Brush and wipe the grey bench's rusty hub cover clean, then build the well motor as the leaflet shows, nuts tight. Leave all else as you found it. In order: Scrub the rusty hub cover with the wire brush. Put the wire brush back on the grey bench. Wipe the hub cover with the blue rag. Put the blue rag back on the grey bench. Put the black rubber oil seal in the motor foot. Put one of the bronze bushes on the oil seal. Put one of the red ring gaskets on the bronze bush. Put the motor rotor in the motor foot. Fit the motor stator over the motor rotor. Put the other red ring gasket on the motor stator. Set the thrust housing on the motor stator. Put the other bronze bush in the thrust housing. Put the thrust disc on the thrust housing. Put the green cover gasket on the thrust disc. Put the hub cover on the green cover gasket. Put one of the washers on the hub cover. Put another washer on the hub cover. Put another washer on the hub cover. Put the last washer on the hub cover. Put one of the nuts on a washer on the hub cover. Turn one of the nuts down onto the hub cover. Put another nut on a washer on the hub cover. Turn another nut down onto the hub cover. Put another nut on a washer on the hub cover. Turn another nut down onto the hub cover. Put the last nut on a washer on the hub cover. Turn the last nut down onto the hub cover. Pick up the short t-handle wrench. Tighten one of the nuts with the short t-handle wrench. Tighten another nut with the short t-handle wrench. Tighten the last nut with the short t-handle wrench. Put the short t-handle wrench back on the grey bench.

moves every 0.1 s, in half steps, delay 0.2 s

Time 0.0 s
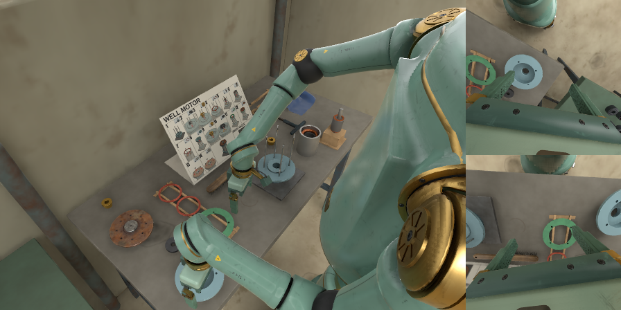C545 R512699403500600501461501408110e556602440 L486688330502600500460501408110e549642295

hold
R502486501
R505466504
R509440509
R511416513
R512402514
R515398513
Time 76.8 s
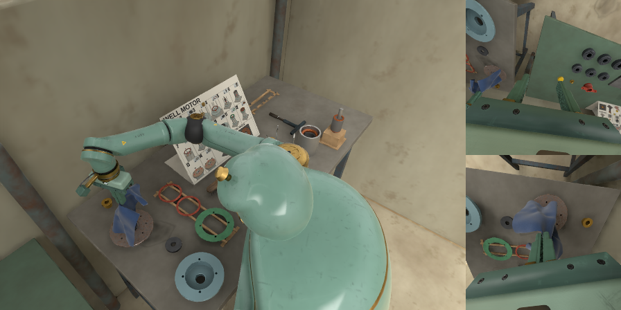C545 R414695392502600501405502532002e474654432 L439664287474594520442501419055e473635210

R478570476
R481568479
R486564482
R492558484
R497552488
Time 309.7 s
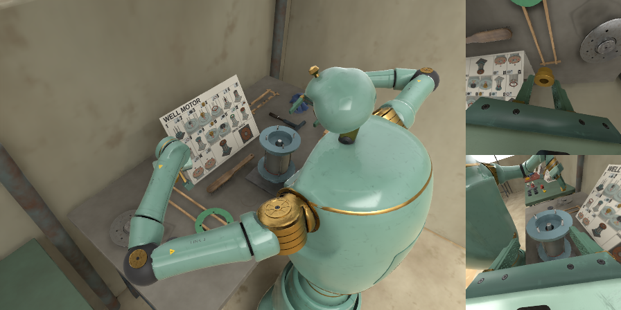C545 R567672475433532433429499571100e671643487 L458689422484589543406500465037e455659331

L602460530500538500500
L602460530500540497500
L600460529500538497500
L599460527500538500500
L600462526500538500500
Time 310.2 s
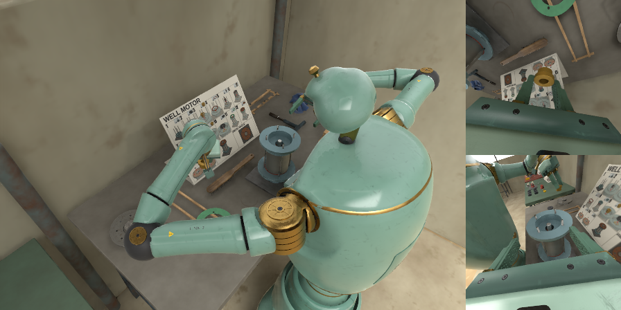C545 R567672475433532433429499571100e671643487 L484679430500589545400501499037e453654346

L600462529500538500500
L599464530501536498500
L597472536501534498500
L597480541501532498500
L593488548500530500500
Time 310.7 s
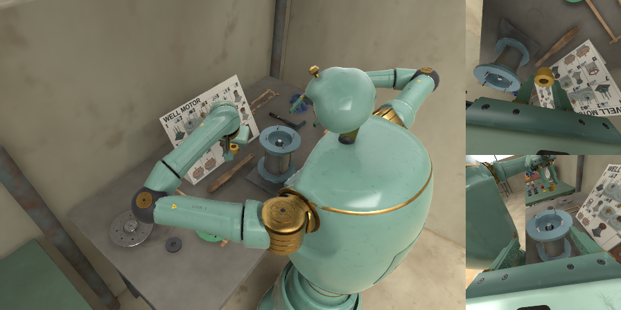C545 R567672475433532433429499571100e671643487 L509670438515589543405501531037e456647367

L593492553500528500500e545502595
L593494555503528500500e552508595
L592494554503528500500e555508587
L581500549501524498500
L565506543501518498500
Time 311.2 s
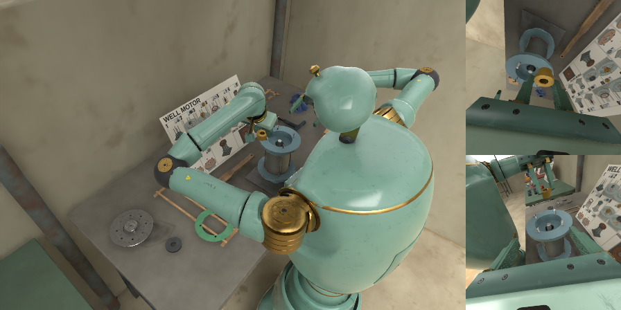C545 R567672475433532433429499571100e671643487 L534667451525589537417500556037e468647391

L544520532
L525530523
L511536513
L504538505
L500534503
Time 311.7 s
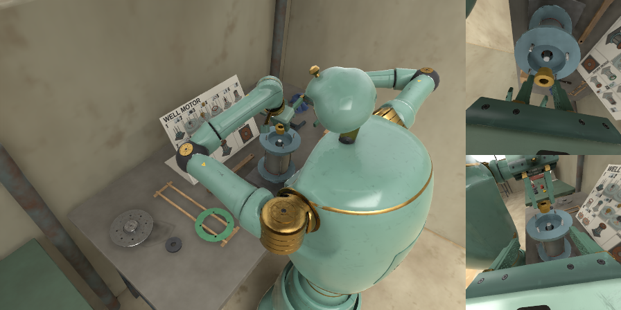C545 R567672475433532433429499571100e671643487 L547672460530589534423501564037e477651401

L500526500
L500516500
Le503514500
hold
L501500498
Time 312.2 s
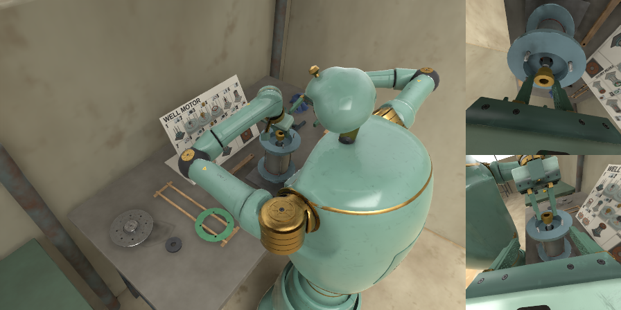C545 R567672475433532433429499571100e671643487 L547679461530589535423501564037e477656400

hold
hold
hold
L498502499
L498506499
L500508497
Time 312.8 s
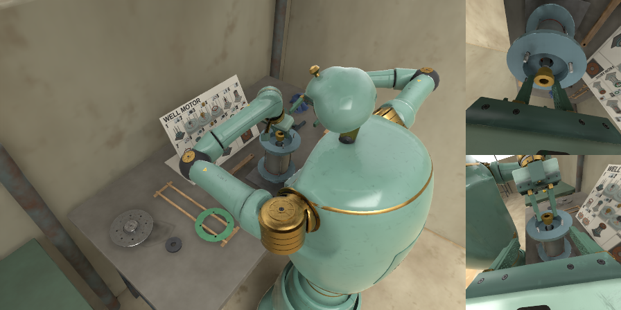C545 R567672475433532433429499571100e671643487 L547680461530589535423501564037e477657400

L501510498
L501508498
L501506498
L501506498
L501506498
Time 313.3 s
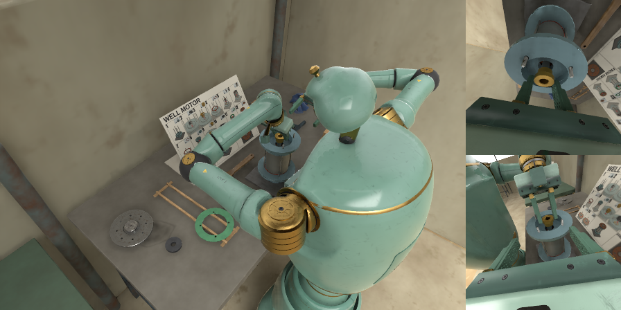C545 R567672475433532433429499571100e671643487 L547682461530589535423501564037e477659400

L500506500
L500504500
L500504500
hold
hold
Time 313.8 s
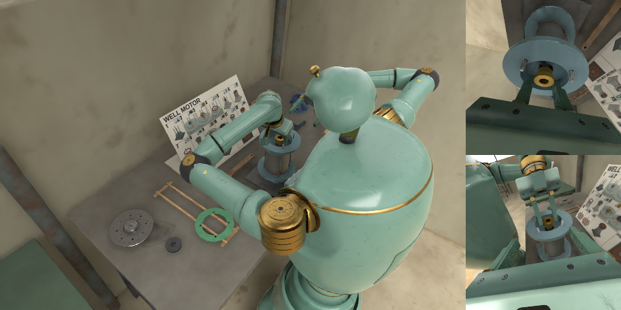C545 R567672475433532433429499571100e671643487 L547684461530589535423501564037e477660400

L500500500
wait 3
L501502498
L501506498
L500508500
L500508500
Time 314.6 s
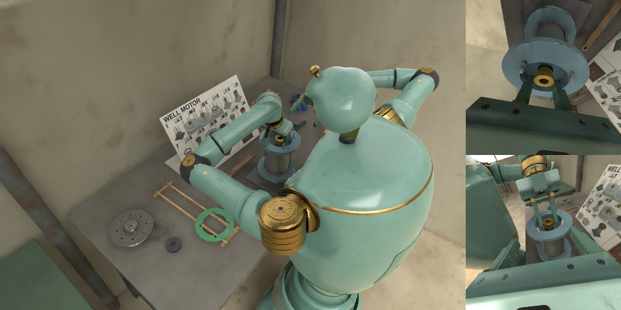C545 R567672475433532433429499571100e671643487 L547685461530589535423501564037e477661399

L500508500
L501510498
L500510500
L500508500
L500508500
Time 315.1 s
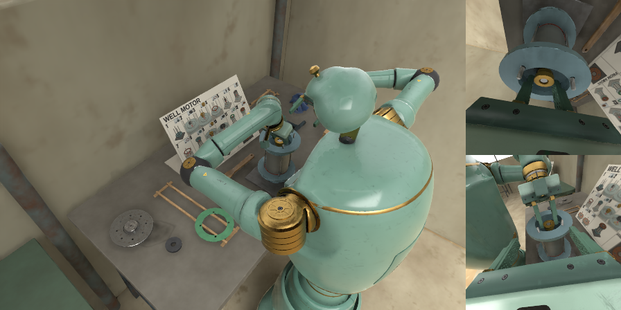C545 R567672475433532433429499571100e671643487 L547688461530589535423501564037e477663399

L500508500
L500508500
hold
L500506500
hold
hold
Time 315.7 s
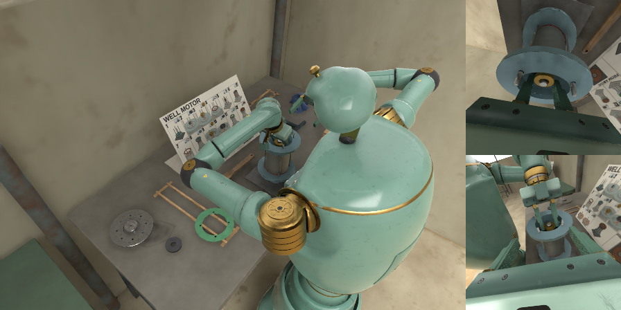C545 R567672475433532433429499571100e671643487 L547689461530589535423501564037e477664399

L500504500
L500500500
L501498498
L501498498500500500514
L501498498500500500507
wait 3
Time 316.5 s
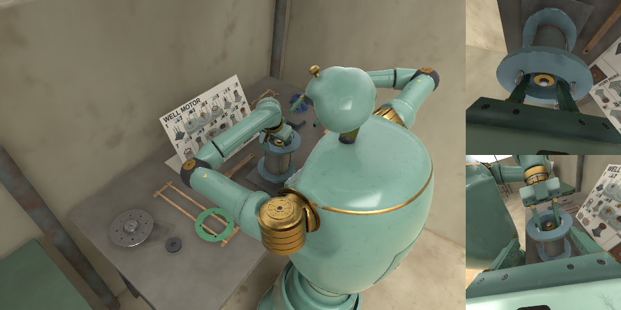C545 R567672475433532433429499571100e671643487 L547689461529589535423501564044e477664399

hold
L501494498
L501488498
L500484500
L500486500
L500490500
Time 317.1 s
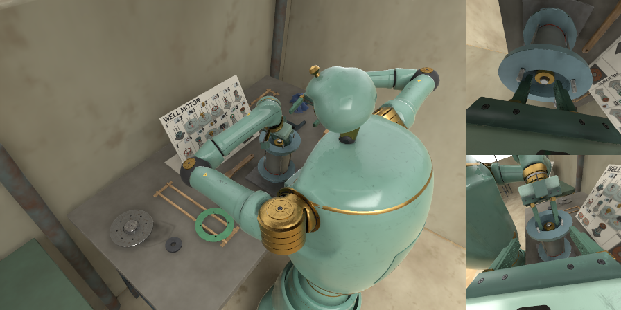C545 R567672475433532433429499571100e671643487 L547687461530589535423501564044e477662399

hold
hold
L501498498500500500477
hold
hold
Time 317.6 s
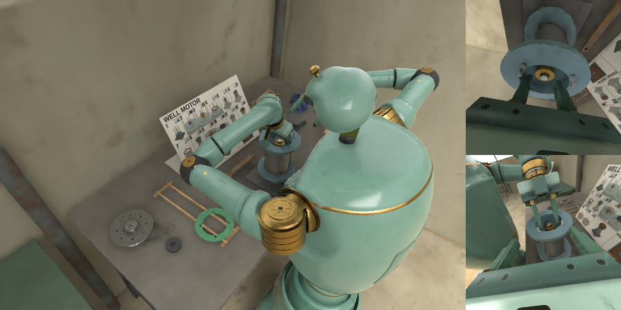C545 R567672475433532433429499571100e671643487 L547686461530589535423501564035e477661399

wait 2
L498504499
L498508499
L501508498
L501506498
L501506498
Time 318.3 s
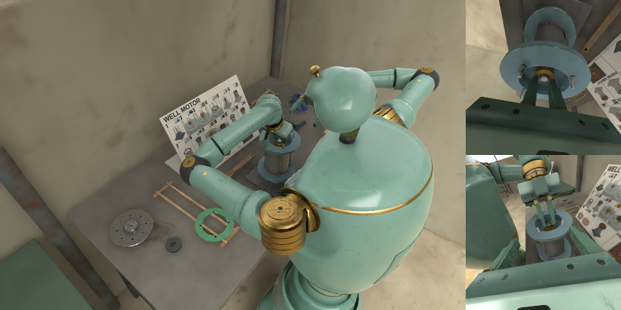C545 R567672475433532433429499571100e671643487 L547687461530589535423501564021e477662399

L501508498
L501510498
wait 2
L501496498
L501480498
L500454500e501470508
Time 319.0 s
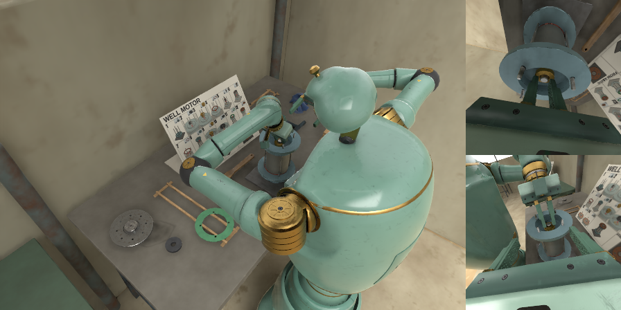C545 R567672475433532433429499571100e671643487 L547687460530589535423501564021e477662399

L498438499
L490440490499500502500
L475454480498500503503
L450474463495502504500
L428492450494500505503
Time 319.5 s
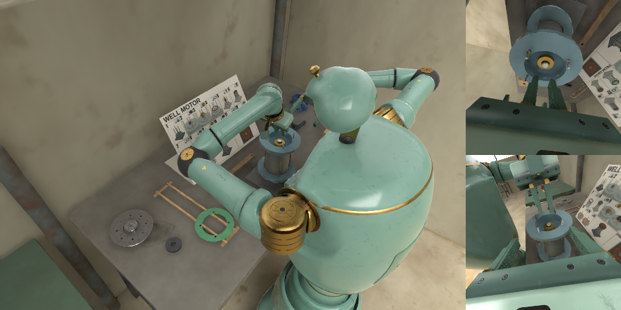C545 R567672475433532433429499571100e671643487 L544674459528590534423500564024e475652399

L416502439491500506500e448496432
L415504436490500507503e451498427
L415506436490500507500e455496425
L417510437490500507505e459496423
L420524437489500509500e465506422
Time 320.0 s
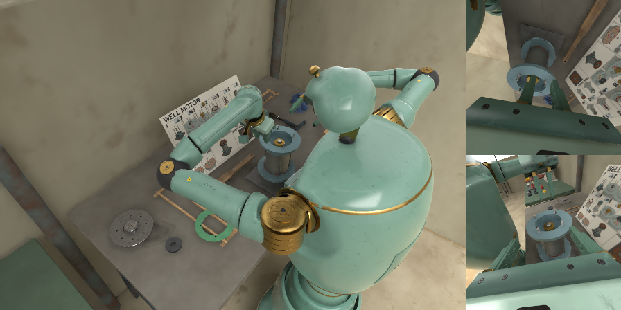C545 R567672475433532433429499571100e671643487 L524673444524593528423500564030e462650382

L422536438489500509506
L427546437489500509500
L427550437490500507505
L429552438490500507500
L432552438489500509506
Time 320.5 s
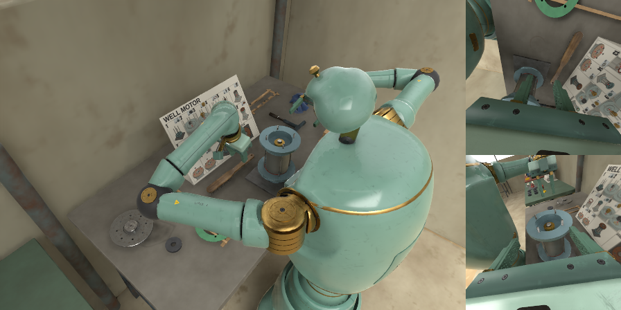C545 R567672475433532433429499571100e671643487 L504683428518596520423501564046e455654361

L432550438489500509500e495526425
L429550438490500510505
L426550439491500509500
L427550437490500507506
L427550437490500507500
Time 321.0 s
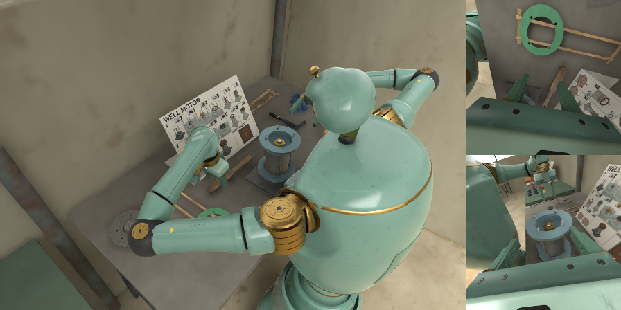C545 R567672475433532433429499571100e671643487 L486696413511599512423501564057e454660340

L429548438489500509505
L429548438490500510500
L430548439491500509503
L438546445492500507500
L448548450494500505500
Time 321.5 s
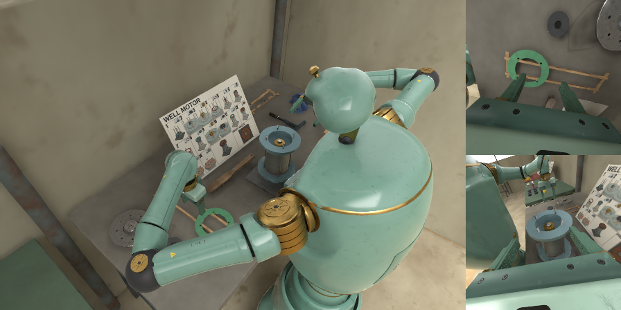C545 R567672475433532433429499571100e671643487 L467709397504600503423501564071e458662322

L456548458495500504500
L461546462496500505500
L464546464
L469546468498500503504
L476542475
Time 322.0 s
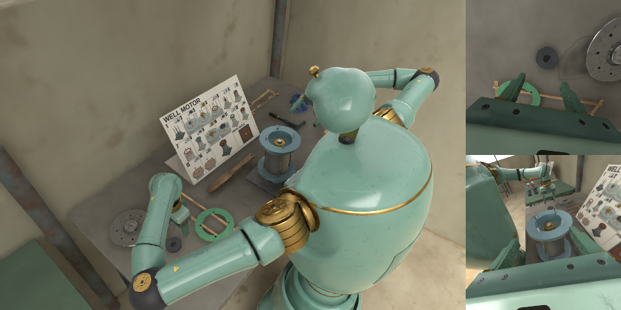C545 R567672475433532433429499571100e671643487 L455721386501600499423501564071e462663313

L486536485
L495528494499498502497
L498522499
L500514500500500500500
hold
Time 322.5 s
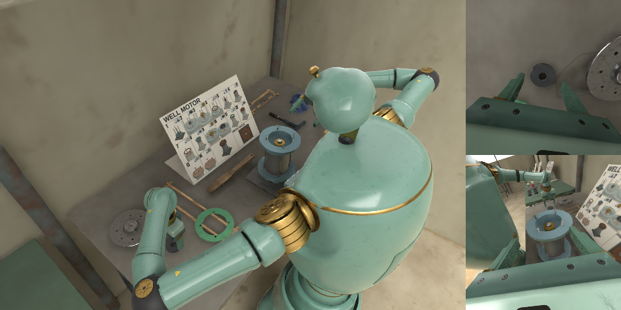C545 R567672475433532433429499571100e671643487 L452730382500600498423501564072e463665312

L500500500
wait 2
L503504500500500500503
L502508497500500500496
L502514497
L501518496500500500493
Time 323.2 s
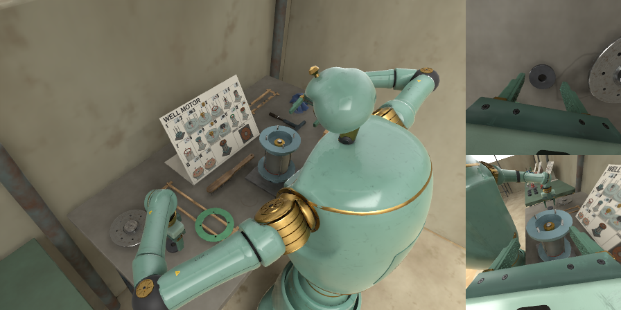C545 R567672475433532433429499571100e671643487 L452732382500600498423501564075e463666312

L501518498
L501514498
L501508498
L501504498
hold
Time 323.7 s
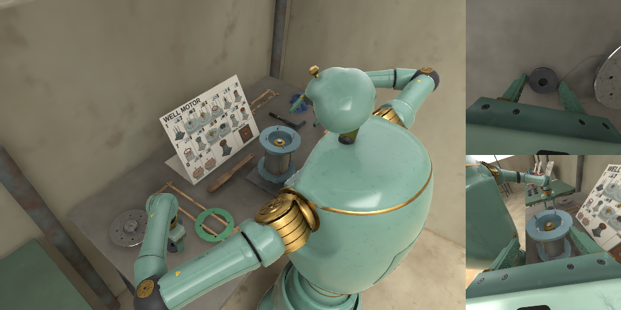C545 R567672475433532433429499571100e671643487 L452736382500600498423501564066e463667312

L500500500
L500500500500500500460
L500500500500500500460
L500500500500500500460
L500498500500500500490
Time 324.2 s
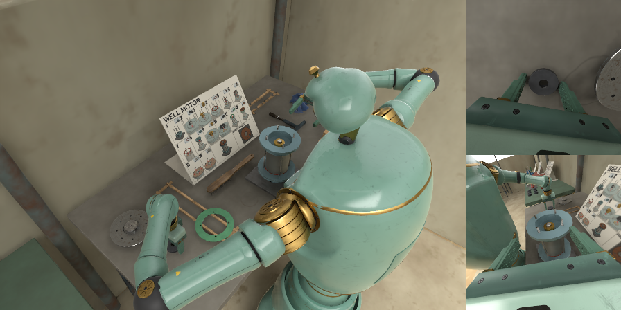C545 R567672475433532433429499571100e671643487 L452736382500600498423501564055e463667312

L501498498500500500490
L501500498502500501490
hold
L500498500500500500500
hold
hold
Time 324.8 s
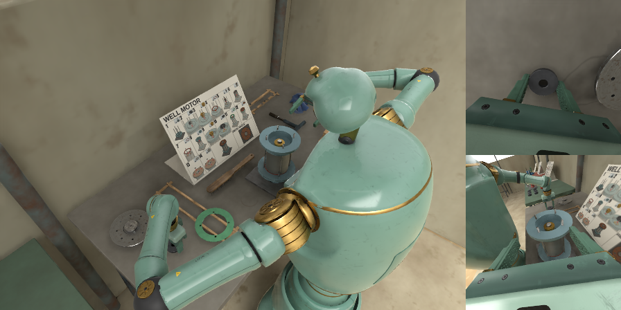C545 R567672475433532433429499571100e671643487 L452736382500600499423501564055e463667312

hold
L500492500
L500484500
L503472502
L511460508
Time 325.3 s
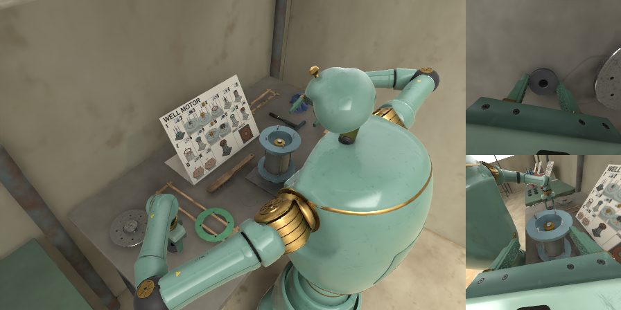C545 R567672475433532433429499571100e671643487 L452735382500600498423501564055e463667312

L522442524
L535428538
L541420545
L545418547
L551422549
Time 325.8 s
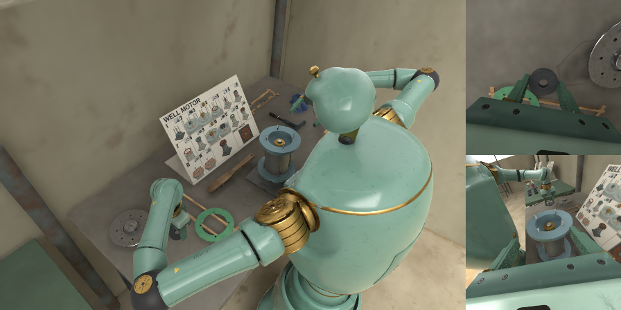C545 R567672475433532433429499571100e671643487 L458720389499600499423500564055e461664316

L557430551
L564440554
L568444557
L570446556
L572446555
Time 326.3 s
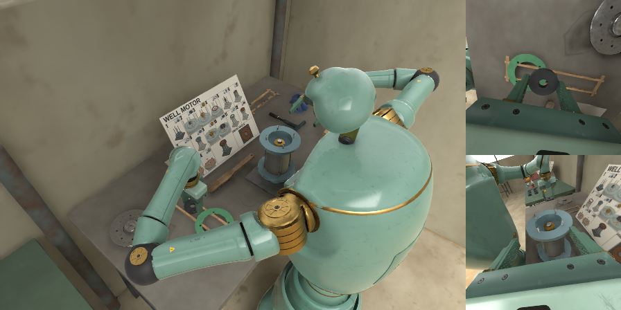C545 R567672475433532433429499571100e671643487 L473702402499600498423501564055e455660333

L572446555
L572448555
L570448556
L570446556e516456591
L570446556
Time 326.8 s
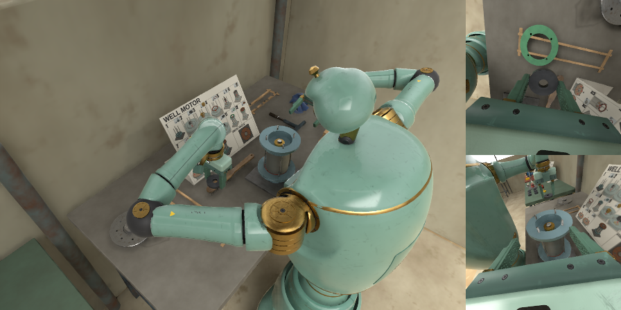C545 R567672475433532433429499571100e671643487 L492688417499600498423501564055e454648357

L570446556
L569450558
L569454558
L576468558e547470581
L581482559e553484583
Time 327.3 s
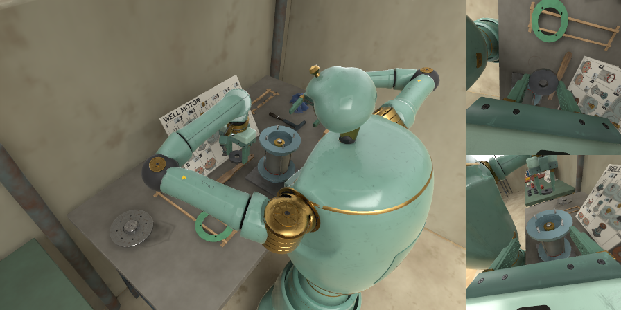C545 R567672475433532433429499571100e671643487 L510675432499600498423501564055e463634380

L584492561e560488581
L585494560e563490576
L585494560e569494572
L582498557
L568502552
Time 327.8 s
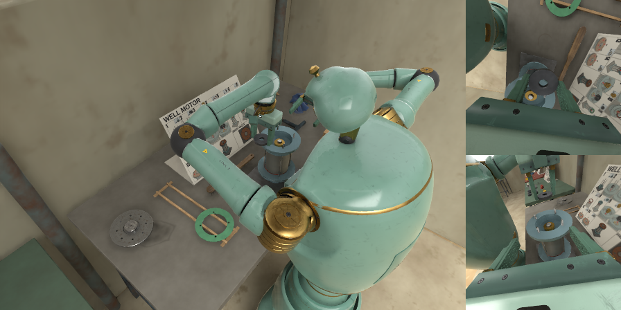C545 R567672475433532433429499571100e671644487 L532672447499600497423501564055e479630400

L553510546
L539518538
L526526532
L514534518
L504536508
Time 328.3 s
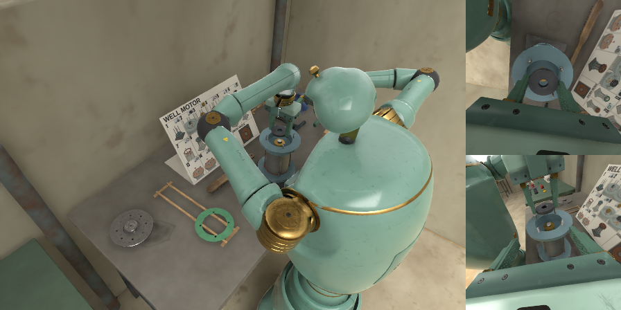C545 R567672475433532433429499571100e671643487 L545676459499600498423501564055e493632411

L500534503e496534505
L500526500
L501516498
L498506499
hold
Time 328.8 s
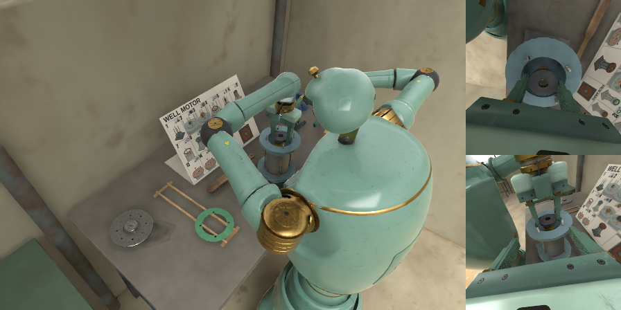C545 R567672475433532433429499571100e671643487 L546683460500600498423501564055e493639412

hold
hold
L500502497
L498506496
L498508496
L500508497
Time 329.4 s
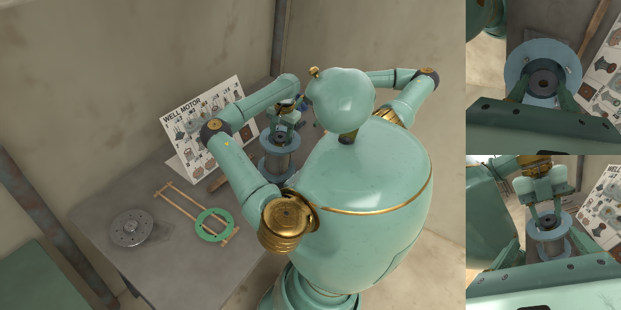C545 R567672475433532433429499571100e671643487 L546684459500600498423501564055e492639412

L501508498
L501508498
L501506498
L501506498
L501506498
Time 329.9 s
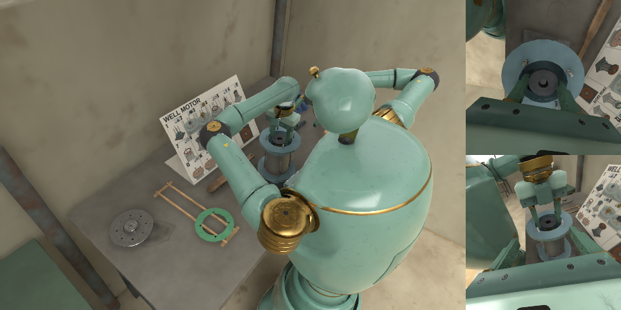C545 R567672475433532433429499571100e671643487 L546686459500600498423501564055e492641412

L501506498
L500506500
L500506500
L498508499
L500510500
hold
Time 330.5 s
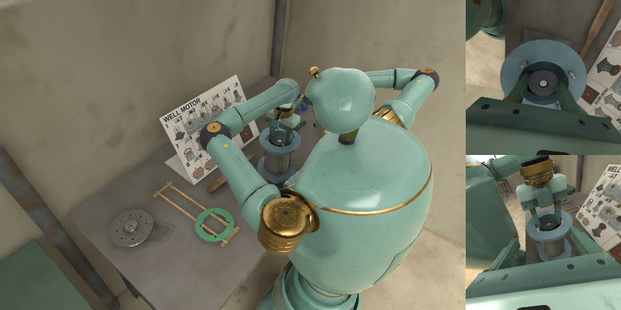C545 R567672475433532433429499571100e671643487 L546688459500600498423501564055e492642412

L498512499
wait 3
L498510499
L498506499
L498504499
L498502499500500500514
L498502499500500500506
hold
hold
